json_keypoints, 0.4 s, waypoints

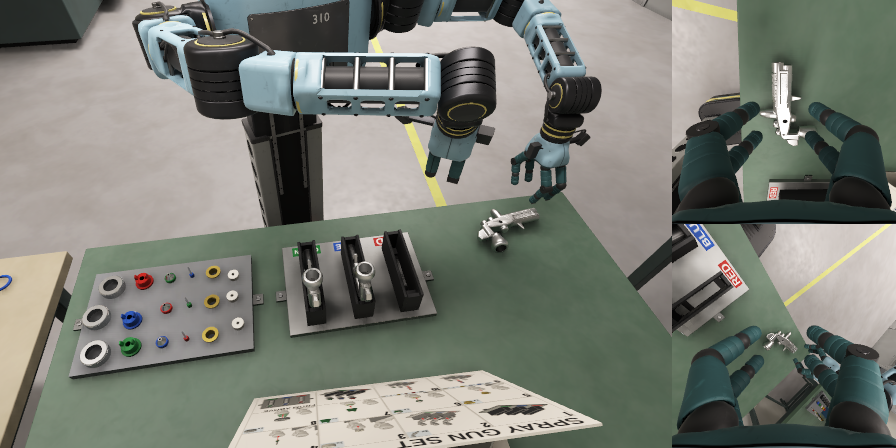R 424 155 275, -35 35 -87, -62 61 50, 47, tips 19 -31 131, 19 32 131, -19 32 131, -19 -32 131. L 429 423 100, 8 -2 -100, 99 -11 8, 50, tips 19 33 131, 19 -33 131, -19 -33 131, -19 33 131. Base. Camera 830 -237 715, -59 26 -77, 40 92 1
{"right": {"points": [466.4, 112.7, 378.8, 444.9, 134.8, 258.2, 404.0, 175.5, 291.2], "thumb": [18.8, -31.1, 131.0], "index": [18.6, 31.6, 131.2], "middle": [-18.6, 31.7, 131.0], "ring": [-18.6, -31.6, 130.9]}, "left": {"points": [419.1, 425.4, 219.7, 463.8, 419.1, 103.1, 394.4, 426.7, 97.1], "thumb": [18.6, 33.2, 130.8], "index": [18.6, -33.1, 130.7], "middle": [-18.6, -32.9, 130.6], "ring": [-18.6, 33.0, 130.9]}, "base": [0.0, 0.0, 0.000]}

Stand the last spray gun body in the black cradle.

{"right": {"points": [466.9, 113.3, 378.5, 445.2, 135.4, 257.9, 404.4, 175.9, 290.9], "thumb": [18.8, -31.6, 131.0], "index": [18.6, 31.6, 131.1], "middle": [-18.6, 31.4, 131.0], "ring": [-18.6, -31.7, 130.9]}, "left": {"points": [420.7, 423.6, 160.1, 465.3, 417.8, 43.5, 395.9, 425.4, 37.6], "thumb": [18.6, 32.9, 130.6], "index": [18.6, -33.8, 130.7], "middle": [-18.6, -33.0, 130.6], "ring": [-18.6, 33.7, 130.9]}, "base": [0.1, -0.1, 0.000]}
